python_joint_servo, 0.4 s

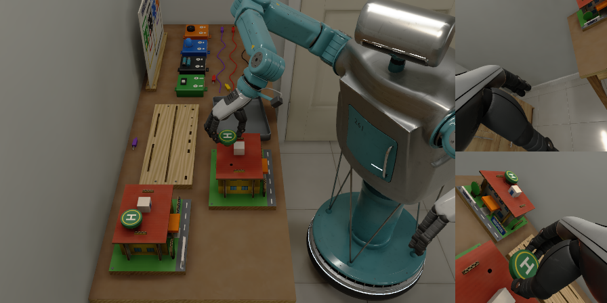R joints 141 33 -107 111 79 -83 92, 572 -140 196, 0 0 -100, 97 -26 0, 44, tips 15 17 124, 22 76 125, 4 75 125. L joints 52 93 15 124 99 -98 35, 411 391 292, 0 0 -100, -100 0 0, 96, tips 15 12 123, 21 -106 124, 4 -106 125. Torso joints 130. Base. Camera 993 615 981, -35 -62 -70, -87 49 -1
right.servo_j([2.461, 0.583, -1.865, 1.942, 1.381, -1.444, 1.606])
right.gripper.move(0.044)
right.move_thumb(0.015, 0.017, 0.124)
right.move_index(0.022, 0.076, 0.125)
right.move_middle(0.004, 0.075, 0.125)
left.servo_j([0.907, 1.615, 0.257, 2.172, 1.722, -1.715, 0.618])
left.gripper.move(0.096)
left.move_thumb(0.015, 0.012, 0.123)
left.move_index(0.021, -0.106, 0.124)
left.move_middle(0.004, -0.106, 0.125)
torso.move(0.130)
base.move(0.000, 0.000, 0.000)

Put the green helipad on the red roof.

right.servo_j([2.383, 0.497, -1.889, 1.931, 1.308, -1.416, 1.706])
right.gripper.move(0.029)
right.move_thumb(0.016, 0.033, 0.121)
right.move_index(0.020, 0.065, 0.123)
right.move_middle(0.004, 0.070, 0.124)
left.servo_j([0.909, 1.609, 0.256, 2.172, 1.720, -1.719, 0.618])
